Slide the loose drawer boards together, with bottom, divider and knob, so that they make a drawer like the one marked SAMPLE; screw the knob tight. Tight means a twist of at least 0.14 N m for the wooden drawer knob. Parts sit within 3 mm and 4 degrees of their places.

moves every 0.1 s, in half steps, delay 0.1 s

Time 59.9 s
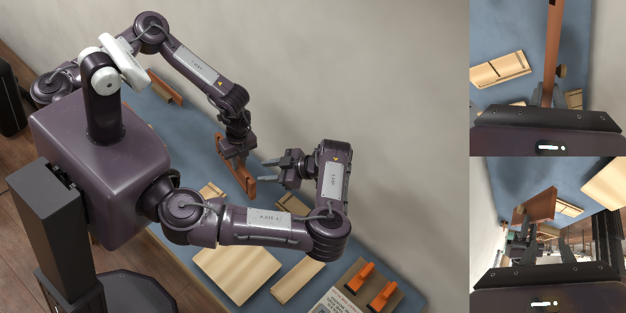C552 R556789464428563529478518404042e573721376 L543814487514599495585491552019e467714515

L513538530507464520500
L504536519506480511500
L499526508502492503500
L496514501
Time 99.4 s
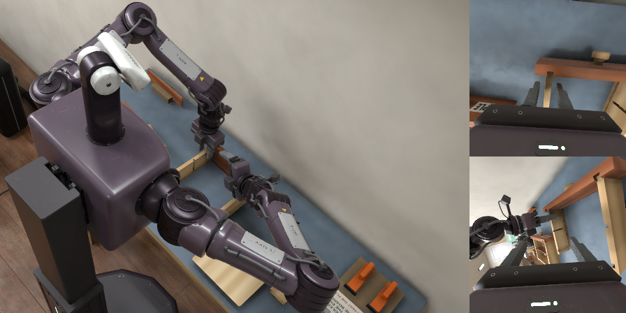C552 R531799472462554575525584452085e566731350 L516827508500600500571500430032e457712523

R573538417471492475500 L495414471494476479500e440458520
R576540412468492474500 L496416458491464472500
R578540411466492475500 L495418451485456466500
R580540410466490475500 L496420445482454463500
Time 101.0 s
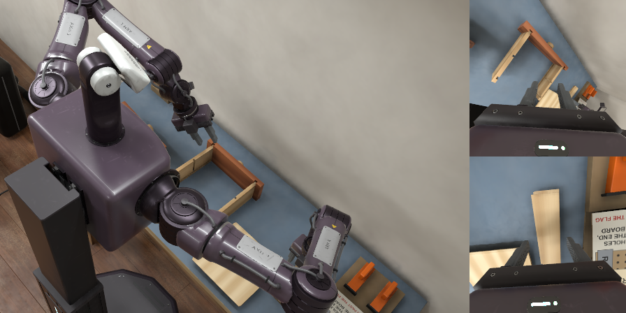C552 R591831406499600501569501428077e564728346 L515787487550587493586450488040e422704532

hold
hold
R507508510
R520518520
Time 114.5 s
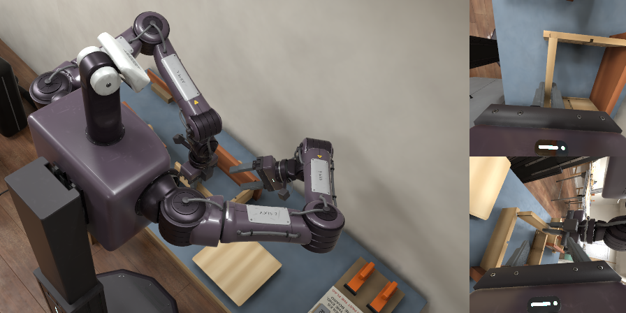C552 R538795460414550510450413505076e574729385 L509815465498600502570500571011e468714515

L497504500499500498500
hold
L497504500500500500500
hold
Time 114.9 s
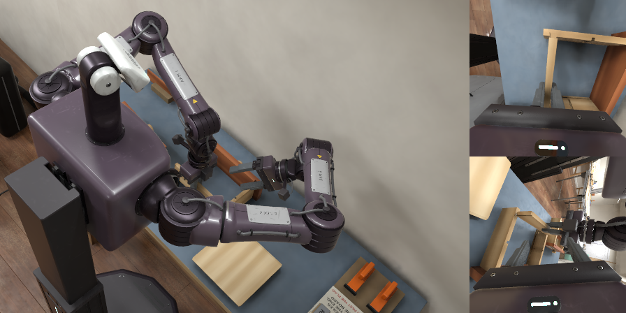C552 R538795460414550510450413505076e574729385 L509816465500600500570500571011e467715516

hold
hold
L496498501
L496496501
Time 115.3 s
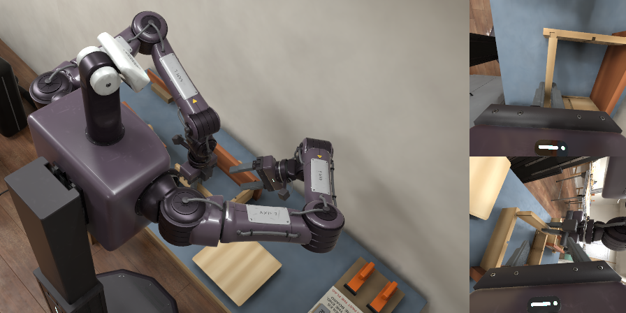C552 R538795460414550510450413505076e574729385 L509816465500600499570500571011e466715516

L497492500500500500500
L497488500498500497500
L497490500496500495500
L497498500
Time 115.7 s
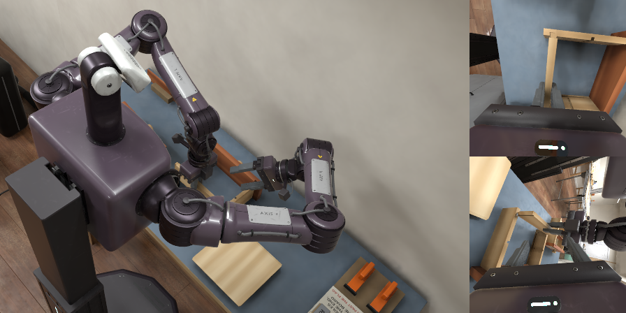C552 R538795460414550510450413505076e574729385 L509814465501600499570500571011e466714517

L496502501499500498500
L496504501e498498501
Le498496501
L496500501
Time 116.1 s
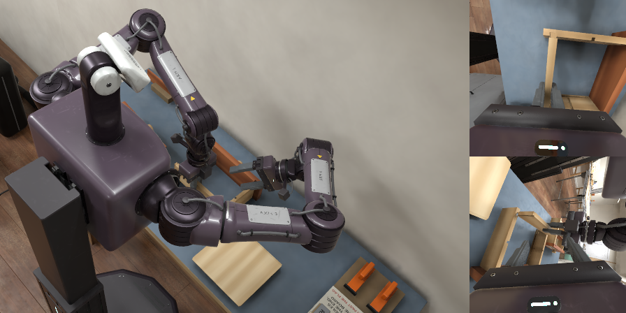C552 R538795460414550510450413505076e574729385 L509815465502600498570500571011e465714517

L496502501
L496502501501500502500
L496502501502500503500
L496502501502500503500
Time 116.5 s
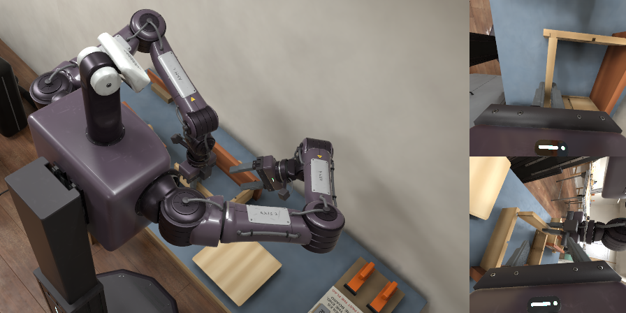C552 R538795460414550510450413505076e574730385 L509816465501600499570500571011e465714517

hold
L497500500503500500500
hold
L496502501501500502500
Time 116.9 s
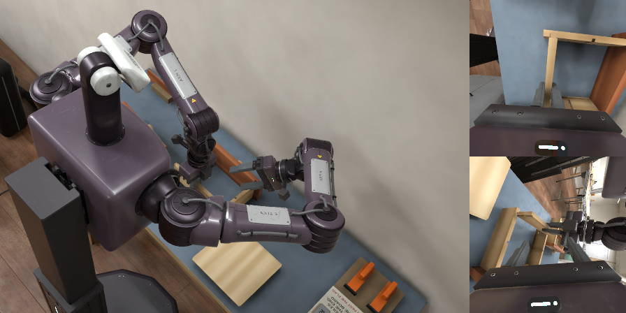C552 R538795460414550510450413505076e574729385 L509816465500600500570500571011e466714516

hold
hold
L497498500
L497494500
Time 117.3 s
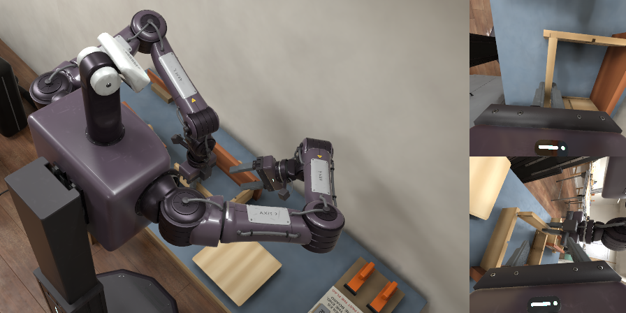C552 R538795460414550510450413505076e574730385 L509816465500600499570500572011e466714517

L497490500500500500500
L499488498498500497500
L497492500496500495500
L497498500
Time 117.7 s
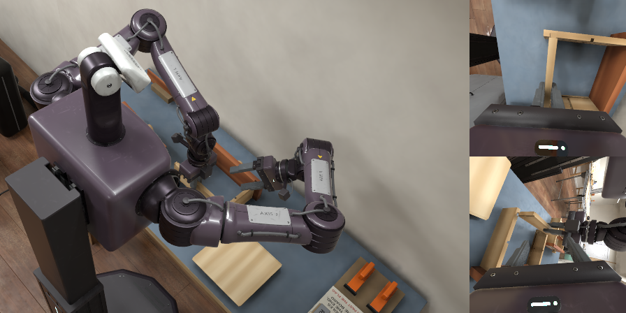C552 R538795460414550510450413505076e574730385 L509814465501600499570500572011e465713517

L497502500
L497504500
L497504500
hold
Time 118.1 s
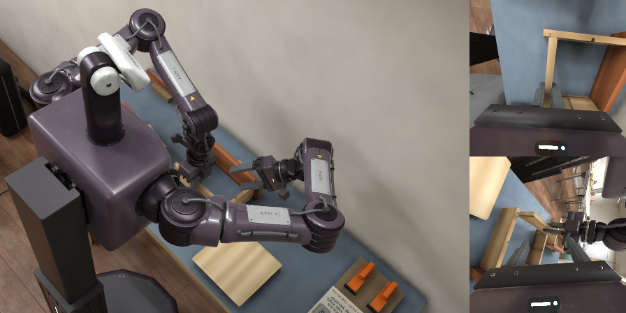C552 R538795460414550510450413505076e574730385 L509815465502600498570500572011e465714518

L496500501
L494500502501500502500
L494502502502500503500
hold
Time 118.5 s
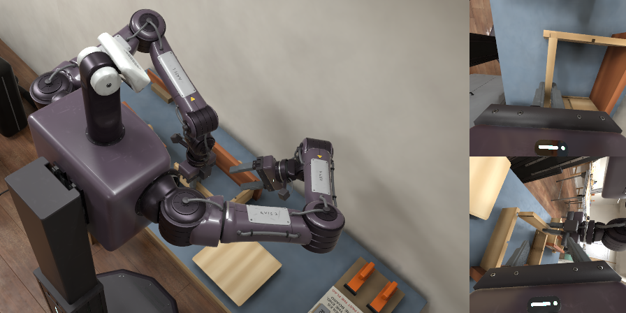C552 R538795460414550510450413505076e574730385 L508816466501600499570500571011e465714517

L497502500501500502500
hold
L497500500503500500500
hold
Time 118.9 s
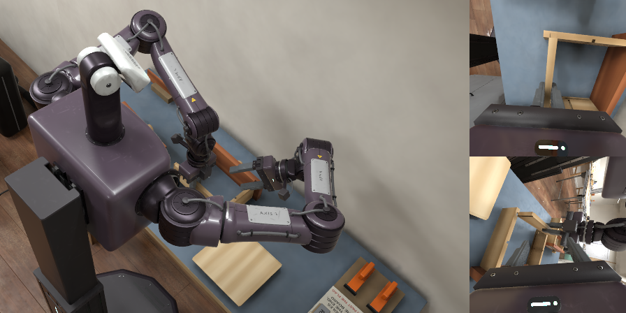C552 R538795460414550510450413505076e574730385 L508816466500600499570500571011e465714517

hold
L496498501
L497496500
L497492500500500500500
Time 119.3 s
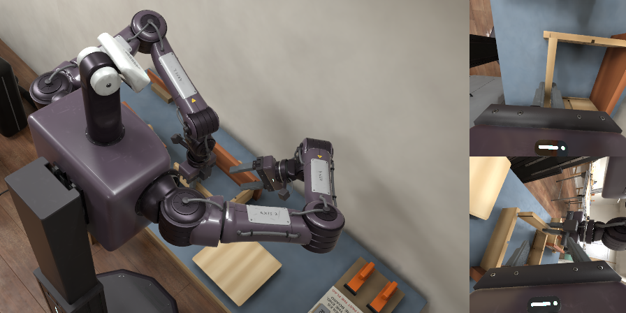C552 R538795460414550510450413505076e574730385 L508816466500600500570500571011e466714517

L499488498498500497500
L499492498495500496500
hold
L497502500499500498500
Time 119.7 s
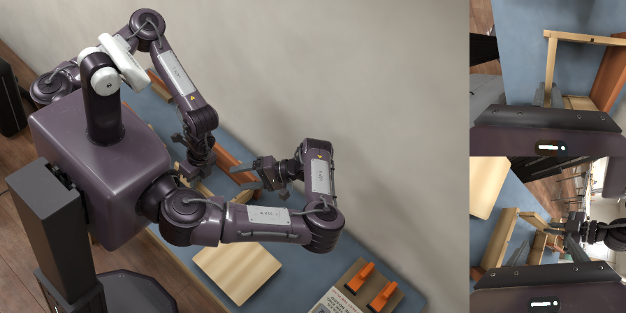C552 R538795460414550510450413505076e574730385 L509814466501600498570501571011e465714518

L497504500
L496502501
L496500501
L496500501
L496502501501500502500
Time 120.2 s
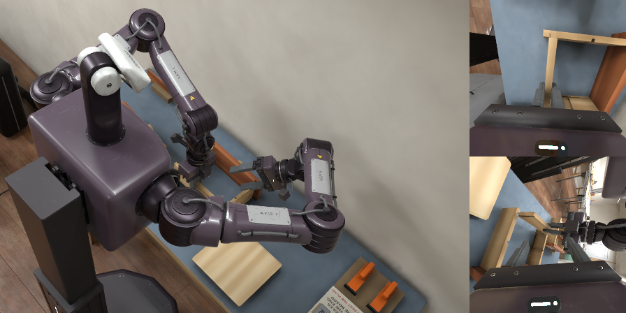C552 R538795460414550510450413505076e574730385 L509815466502600498570500571011e464714518

L496502501502500503500
L496502501504500502500
hold
L496500501501500502500
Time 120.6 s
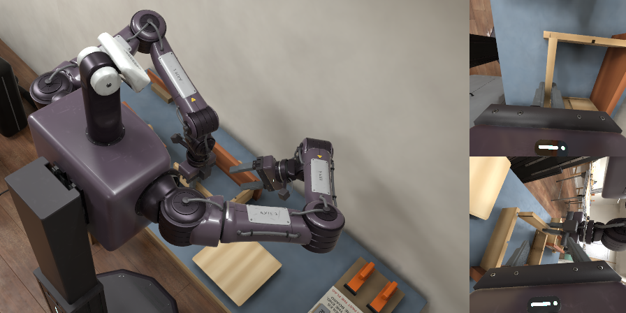C552 R538795460414550510450413505076e574730385 L508816466500600499570500571011e465714517

hold
hold
L496498501
L496494501
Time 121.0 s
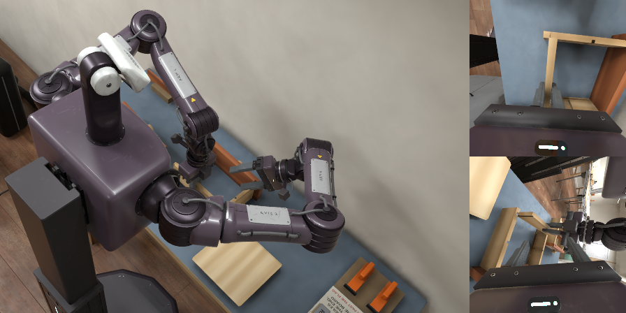C552 R538795460414550510450413505076e574730385 L508816466500600499570500571011e465714517

L497490500500500500500
L499488498498500497500
L499492498496500495500
L497498500496500495500
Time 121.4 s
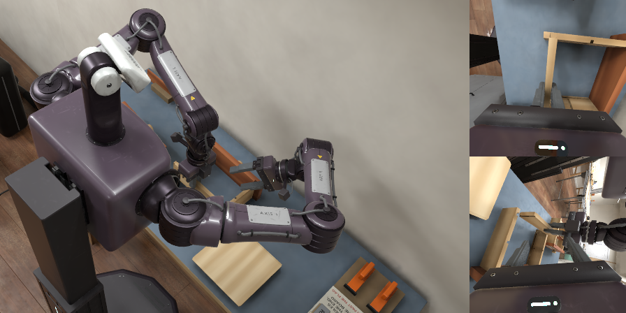C552 R538795460414550510450413505076e574730385 L508814466501600499570500571011e465714517

L497502500
L497504500
L497502500
L496502501
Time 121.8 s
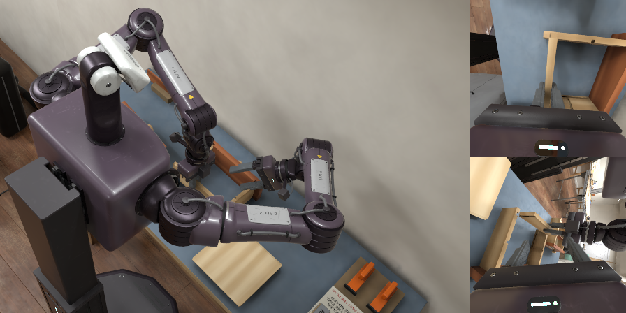C552 R538795460414550510450413505076e574730385 L508815466502600497570500571011e463714519

hold
L495500504501500502500
L497502502502500503500
L497502500502500503500
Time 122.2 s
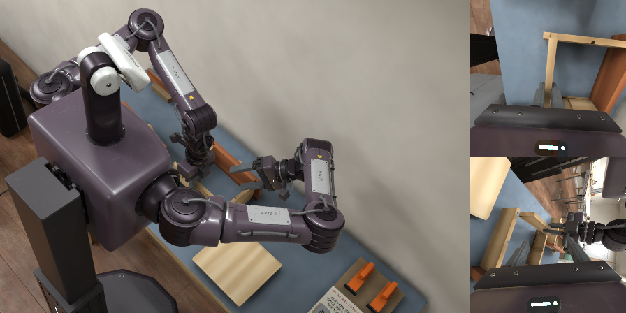C552 R538795460414550510450413505076e574730385 L508816466501600498570500571011e464715519

hold
L496500501503500500500
hold
hold
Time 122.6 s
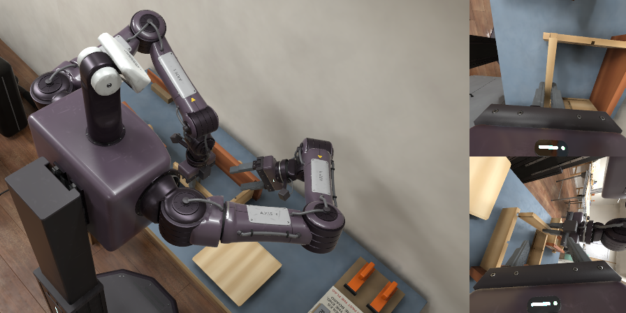C552 R538795460414550510450413505076e574730385 L508816466500600500570500571011e465715517

hold
L497498500
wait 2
L499500498e502496499
L497504500e502496499
L497504500
L499504498
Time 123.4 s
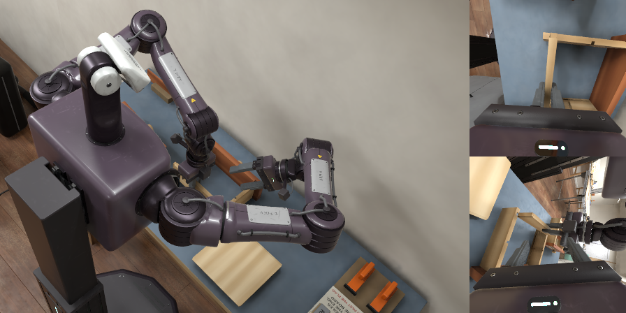C552 R538795460414550510450413505076e574729385 L508817466500600500570500571011e466714517

hold
L497500500
hold
hold
L497502500
